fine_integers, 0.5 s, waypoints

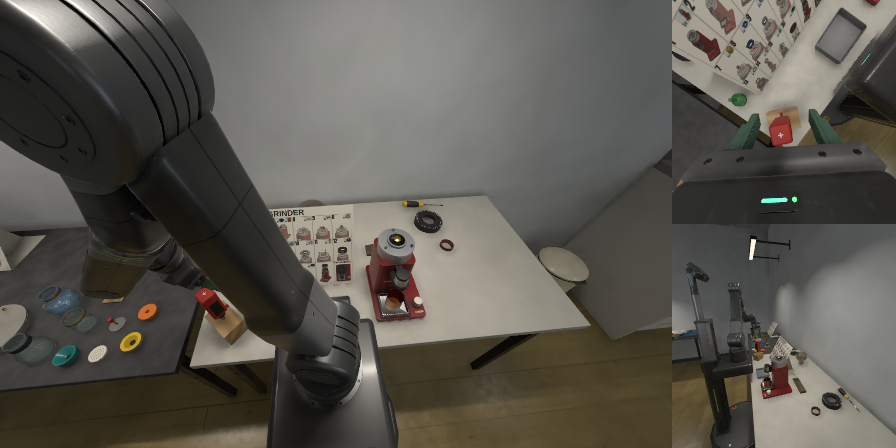R 260 281 280, 21 -25 -94, -76 -65 0, 70. Base. Camera -91 -6 817, 69 -6 -72, -9 -100 0
26004,28079,28047,26931,-12486,4576,6978,0,0,0

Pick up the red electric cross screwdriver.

24944,31254,19551,27743,-10764,4913,6978,-9,-11,-2
